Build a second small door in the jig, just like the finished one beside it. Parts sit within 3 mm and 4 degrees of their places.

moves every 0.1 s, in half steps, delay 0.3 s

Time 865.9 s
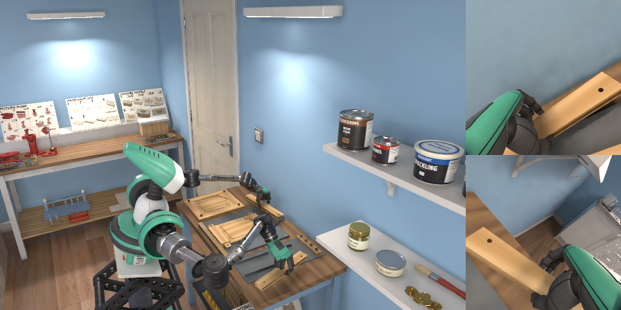C522 R546757556499600500571501429036t515520624i524571625m506571625r490543556l478541551e480716504 L535758689503600503419504442020t515476624i515426625m506455563r490458556l478458551e435722707

R490494520500466500500 L471496492502484501500
R490496520500466500500 L473494492502484501500
R490496520500468500500 L475496493500484500500
R490496520500468500500 L477496493500482500500e502494501
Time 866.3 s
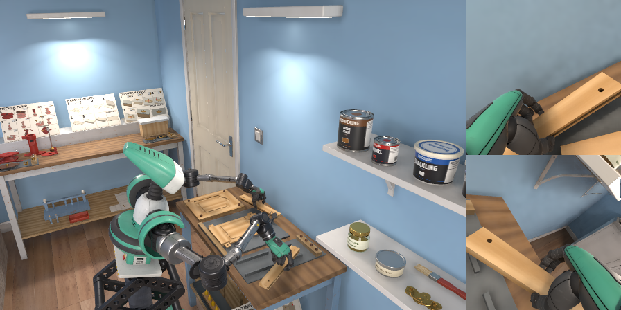C522 R545755560497600500585502447036t515520624i524571625m506571625r490543556l478541551e478716502 L529757687504600505426506433020t515476624i515426625m506455563r490458556l478458551e434723708

R490496520500468500500e489492489 L477498493500482500500
R490496520502468501500 L479498494499484502500
R491496518502466501500 L479498494499484502500
R488500520500466500500 L477498493500484500500
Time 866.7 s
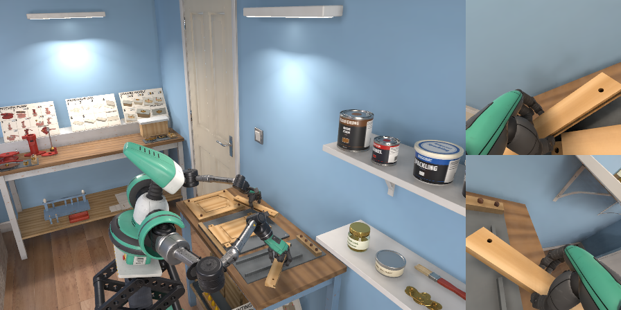C522 R543755564497600499595502470036t515520624i524571625m506571625r490543556l478541551e476716500 L524756686503600506435507424020t515476624i515426625m506455563r490458556l478458551e433723709

R490496520501468498500 L479498494500484500500
R490496520500468500500 L478498496500482500500
R490498520500468500500 L477498493501482502500
R490498520502466501500 L477498493501484502500
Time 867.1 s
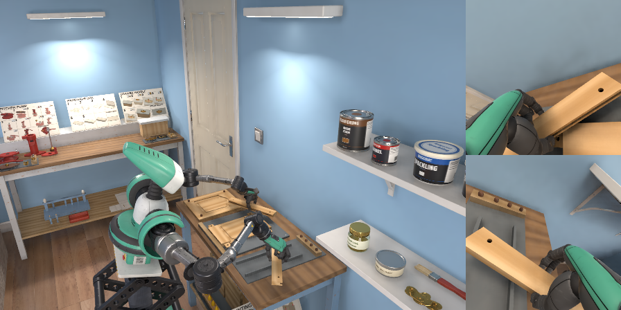C522 R541754569497600499600503494036t515520624i524571625m506571625r490543556l478541551e473715498 L519756684503600506445507417020t515476624i515426625m506455563r490458556l478458551e433723709

R491496518502466501500 L477498493500484500500
R491496518500468500500 L477498493500482500500e502492501
R490496520500468500500 L479498494500482500500
R490498520500468500500 L481498495500484500500e504486499
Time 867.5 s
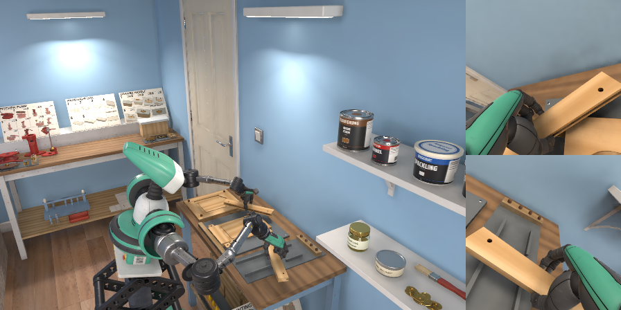C522 R539754573498600498598503519036t515520624i524571625m506571625r490543556l478541551e472715496 L514756684501600507456507410020t515476624i515426625m506455563r490458556l478458551e434723708

R488498521500468500500 L479498494499484502500e501472502
R487498523502466501500 L478498496499484502500e501460502
R487498523502466501500 L479498494500484500500e502458501
R487498525500468500500 L481498495500482500500t503478494r500499500e502462499
